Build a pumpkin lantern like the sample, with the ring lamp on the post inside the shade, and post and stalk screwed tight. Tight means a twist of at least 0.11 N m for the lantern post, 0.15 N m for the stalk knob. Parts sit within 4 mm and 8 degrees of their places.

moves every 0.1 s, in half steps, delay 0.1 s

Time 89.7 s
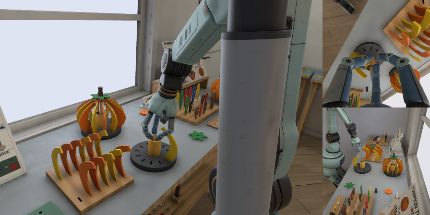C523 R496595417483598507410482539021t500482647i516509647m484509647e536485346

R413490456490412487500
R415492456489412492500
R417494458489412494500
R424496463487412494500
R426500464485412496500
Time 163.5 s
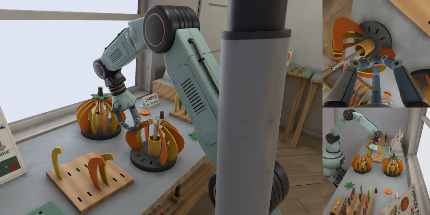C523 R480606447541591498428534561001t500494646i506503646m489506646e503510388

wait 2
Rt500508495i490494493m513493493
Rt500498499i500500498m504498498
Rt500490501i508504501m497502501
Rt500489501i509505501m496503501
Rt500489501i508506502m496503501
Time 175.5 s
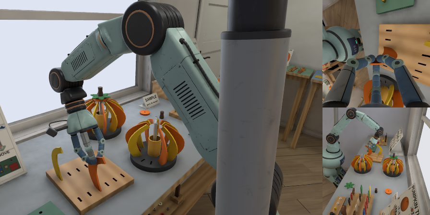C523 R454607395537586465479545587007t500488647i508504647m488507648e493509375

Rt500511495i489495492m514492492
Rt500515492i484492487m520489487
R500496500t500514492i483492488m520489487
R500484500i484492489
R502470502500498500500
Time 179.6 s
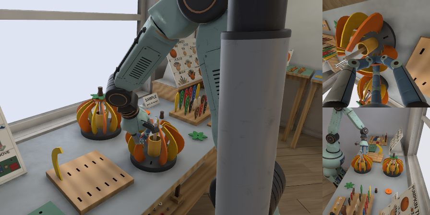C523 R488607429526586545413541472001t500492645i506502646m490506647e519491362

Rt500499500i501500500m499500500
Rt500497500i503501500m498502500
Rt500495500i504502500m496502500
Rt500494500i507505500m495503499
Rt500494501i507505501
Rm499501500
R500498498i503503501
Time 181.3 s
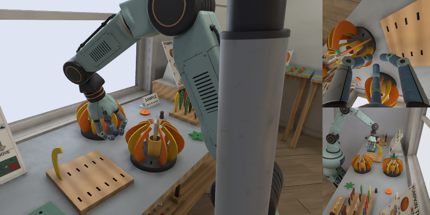C523 R462599422535592516407531521021t500482647i516509647m484509647e504499369

R383496477490582499500
R385498474492580497500
R392500469495576495500
R398504464499570492500
R418510465501556492500
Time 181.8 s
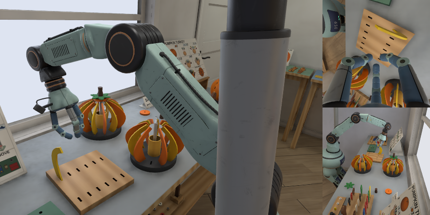C523 R431598414534592481447535577021t500481647i516509647m484509647e482522380

R441514470501540494500
R467518479502524498500
R488520488500512500500
R501512496500504500500
R502504500
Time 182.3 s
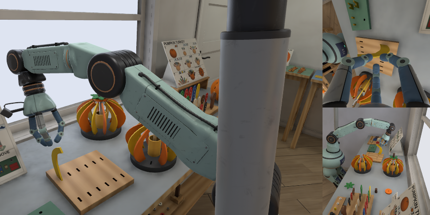C523 R417601407531591471476537590021t500481647i516509647m484509647e473536382

hold
hold
R504514497
R509528495
R509530493
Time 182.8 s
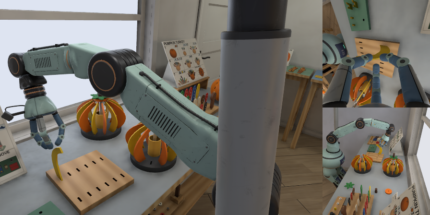C523 R418604406531591471476536590021t500481647i516509647m484509647e473535381

R509526493t500505500i496497500m505498500
R505514495
Rt500505500i496497500m505497500
R500500500t500505500i495498500m505497500
Rt500505500i495498500m505497500
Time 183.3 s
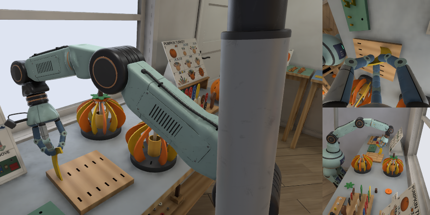C523 R420608405531591471476536590011t500487647i512507647m488507647e474533381

Rt500505500i495498500m501499500
Rt500499500i495497500
Ri494497499
Rt500504498i495498497m508496496
Rt500511495i489495492m514492492
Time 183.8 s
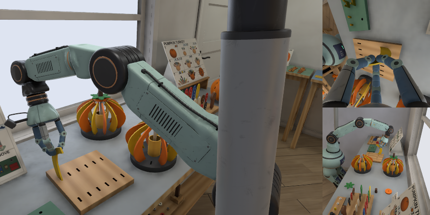C523 R420608405531591472476536590007t500488647i507503648m488506648e474533381

Rt500516493i484492488m520489488
Rt500514492i483491488m521488487
R500498500t500513493i484492489
R500484500
R502470502
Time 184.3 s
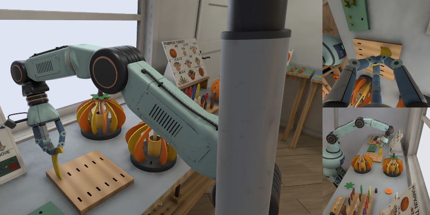C523 R420608405531591471476536590001t500493646i506502646m490506647e474533381

R517464504497488507500
R536466509496470513500
R567466515495448519500
R591466515494428525500
R609470512496418529500
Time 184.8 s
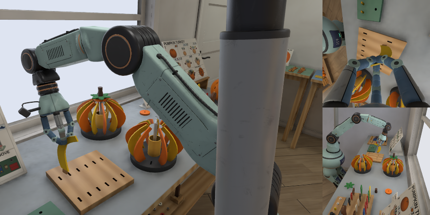C523 R430599407528593477447535577001t500493646i506502645m490506647e482521379

R617476509500416526500
R622484508505414521500
R620490507509414519500
R622494506512412514500
R622498508516412510500
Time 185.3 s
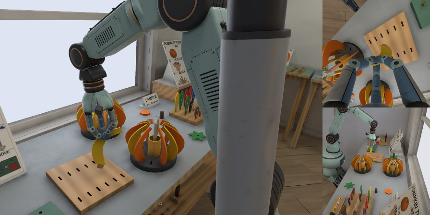C523 R462594411516599499402516513001t500493646i506502645m490506647e511495366

R621504513521414505500
R618508521526414500500
R604514533532418495500
R589518546535424491500
R556518550529444490500
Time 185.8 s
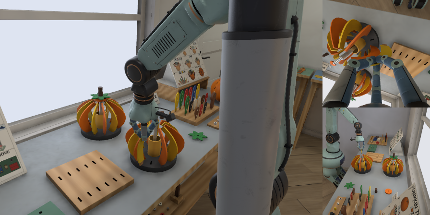C523 R493597418503595530421521443001t500493646i506502645m490506647e535485348

R527520547523464491500
R508522529513484494500
R502522512
R499514504502500500500
hold
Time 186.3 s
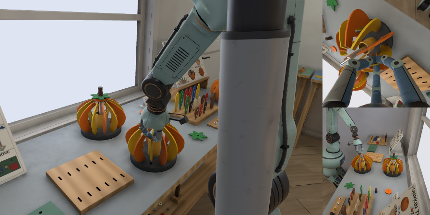C523 R498602426499591543437533429001t500493646i506502645m490506647e535485348

R500500500
hold
hold
R498504500
R496506501
R496506501
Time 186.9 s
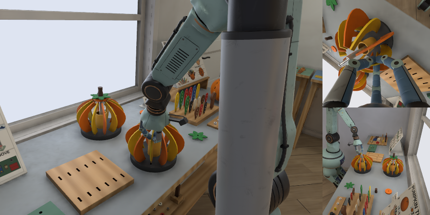C523 R498603426500590543437533429001t500493646i506502645m490506647e535485348

R498504500m519487487
R500504500
R500504500
R500504500
R500506500
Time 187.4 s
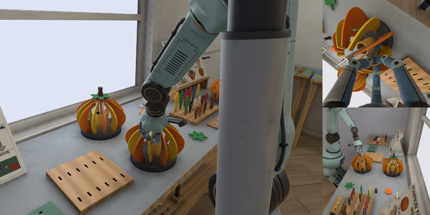C523 R498604426499590543437533429001t500493646i506502645m490506647e534485350

R502508500500500502500
R502510498
R502510498502500502500
R502512500
R502512500
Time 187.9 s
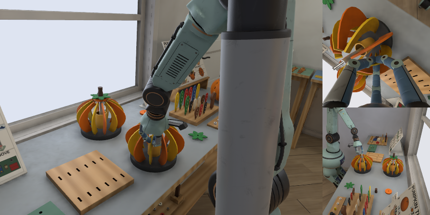C523 R498607425498590544437533430001t500493646i506502645m490506647e533486351

hold
R500502500
R500500500
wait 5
Rt500508496i490495494m512492493
Rt500501499i498499499m502498499
Rt500498500i502501500m499501500
Rt500496500i503502500m497502500
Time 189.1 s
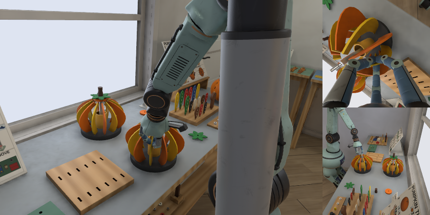C523 R498608425498590544437533430002t500492646i506502646m489506648e532486351

Rt500493500i507505500m494503499
Rt500493501i507505501m495503499
Rt500495500i506505501m497501499
Rm500500499
R500494498t500499500m501499500
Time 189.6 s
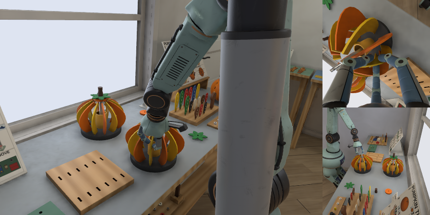C523 R498608425498590544437533430018t500484647i514507646m484509647e532486351

R501476490
R500452484
R500430486
R501416494
R502408500
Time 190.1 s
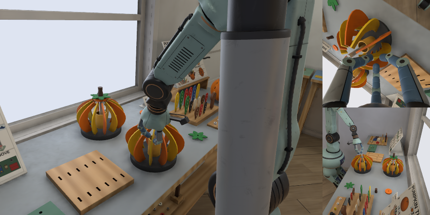C523 R498598423498590544437533430019t500483647i515509647m485509647e539485343

R500412502
R498434502
R498460502
R498484502
hold
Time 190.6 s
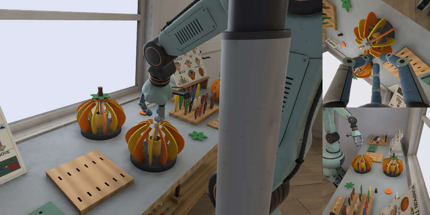C523 R498578423498590544437533430019t500483647i515509647m485509647e547484333

R500500500
hold
B500499500
B502496500
B504491500
B506485500
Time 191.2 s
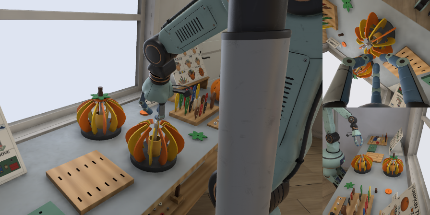C523 R498578424498590544437533430019t500483647i515509647m485509647e547484334

B508480500
B510475500
B512472500
B514469500
B515466500
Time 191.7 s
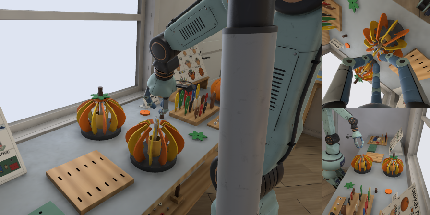C523 R502578437498590544437533430019t500483647i515509647m485509647e550484346

B514465500
B515464500
B515464500
B514466500
B513467499
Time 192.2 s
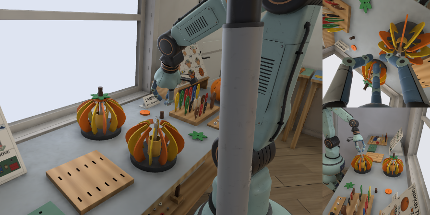C523 R507578458498590544437533430019t500483647i515509647m485509647e555484366

B512470499
B511473500
B510478500
B508483500
B505488500
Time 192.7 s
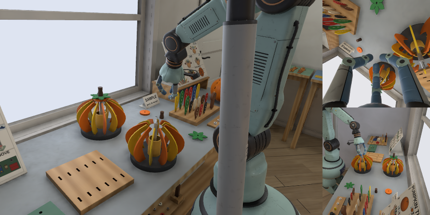C523 R511578474498590544437533430019t500483647i515509647m485509647e560484382

B503493500
hold
hold
hold
hold
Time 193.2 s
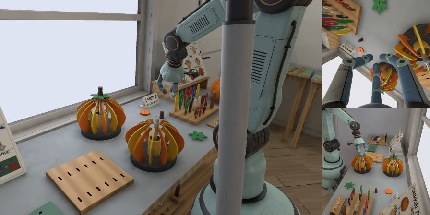C523 R512578476498590544437533430019t500483647i515509647m485509647e561484386

hold
R495510519497514505500t500490500i508505500m492505500
R487520538494530511500t500478500i518511500m482511500
R479536564491548520500t500474500i523513500m477513500
R472546585487566524500
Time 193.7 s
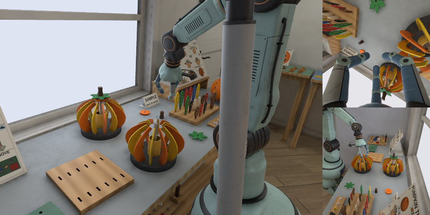C523 R510581482500591541425527440044t500469647i525515647m475515647e556484391

R467552596486576526500
R463554596486580526500
R463554594487582524500
R463552592489582520500
R465552590489582520500
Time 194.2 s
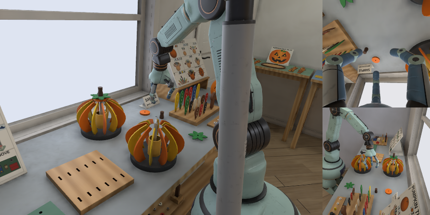C523 R501595507503596527400502505074t500455647i539522647m461522647e537491420

R464552586490582518500
R466552584490582516500
R467552582490582516500
R469550577492582513500
R472548575492584511500
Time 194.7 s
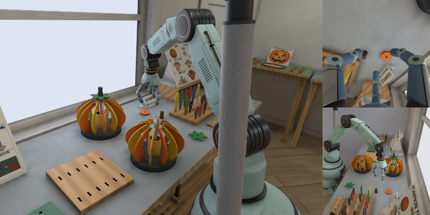C523 R492610529504599512434494575074t500455647i539522647m461522647e525510448

R474548572492584511500
R480548570491582509500
R485548561493578507500
R489546550495568507500
R494538531497544505500
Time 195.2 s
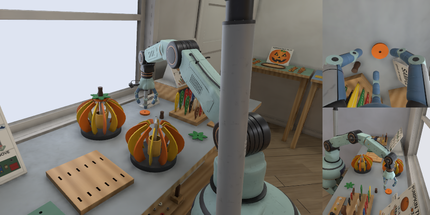C523 R486623547502600501505499600074t500455647i539522647m461522647e520538468

R498528514498520502500
R499514504
hold
hold
hold
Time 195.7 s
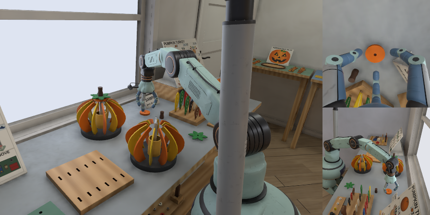C523 R485628550500600499520501598074t500455647i539522647m461522647e519548473

R502516498502500500500
R501530496
R501534496
R500530498t500505500i496498500m505498500
R500516500
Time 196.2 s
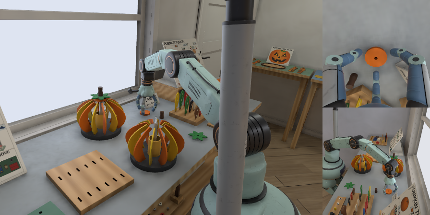C523 R486634549500600500520500598074t500455647i539522647m461522647e519548472

R500504500t500505500i496498500
R500500500t500505500i496498500m505497500
Rt500505500i496498500m505497500
Rt500505500i496498500
Rt500505500i496497500m505497500
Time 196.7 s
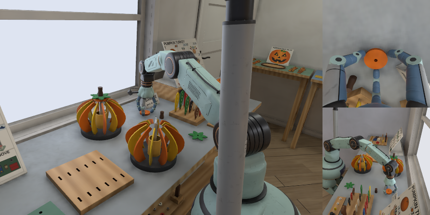C523 R486635550500600500520500598059t500463647i533519647m468519647e519549473

Rt500505500i496497500m505497500
Rt500505500i496497500m505497500
Rt500503499i497498499m503498499
Rt500508497i490495497m510494496
Rt500512495i484491494m516490493
R500498500t500514496i483491494m518490493
R500484500t500513496m517490493
R500468498
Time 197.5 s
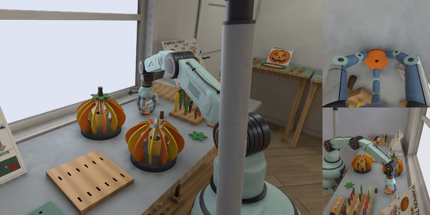C523 R486635550500600500520500598050t500468646i530517646m472517646e519549473

R502458486500502500500
R504454469
R507450440498504500500
R511446411496506501500
R513442397496506501500
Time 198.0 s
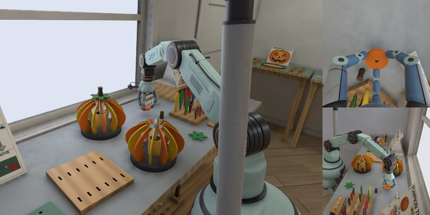C523 R486624543500600500521500598050t500468646i530517646m472517646e520535467

R517442392496506501500
R517444392496504501500
R516444390496504501500
R516444390498506498500
R519446392498506498500
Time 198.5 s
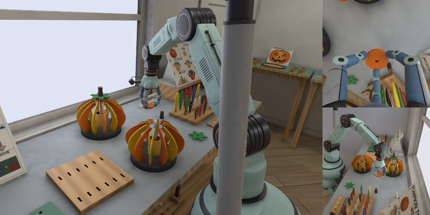C523 R491609514499600499526502597050t500468646i530517646m472517646e526507445

R517448392496506499500
R517448392498506500500
R516450390498504500500
R516452389498504498500
R516454389500506498500i483492494m517489493
